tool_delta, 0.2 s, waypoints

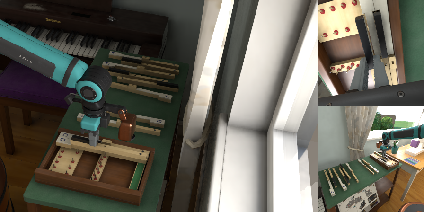R -112 1038 1034, 0 100 0, 21 0 98, 11. Camera 1137, 6 65 76, 100 -9 0

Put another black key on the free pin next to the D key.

R500500506500500500489
